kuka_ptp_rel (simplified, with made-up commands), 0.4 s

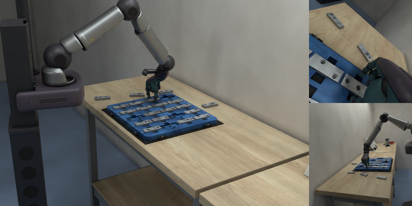R joints -7 60 11 83 -140 -46 58, 520 236 36, 0 0 -100, -25 97 0, 32, tips 15 15 124, 15 80 126, 7 43 71, -10 41 63, -20 36 61. Torso joints 762. Base. Camera -11 -1737 810, 25 90 -37, 96 -26 0

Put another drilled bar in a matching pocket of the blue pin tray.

PTP_REL {A1 -5.21, A2 -4.20, A3 3.08, A4 6.24, A5 7.75, A6 13.23, A7 9.02}
GRIP(34.5)
SET_thumb({thumb_x 0.0, thumb_y 0.4, thumb_z 1.0})
SET_middle({middle_x -1.0, middle_y 0.0, middle_z 0.8})
SET_ring({ring_x 0.0, ring_y 0.0, ring_z 1.5})
SET_little({little_x -0.3, little_y 1.5, little_z 0.4})
SET_torso({t1 -1.4})
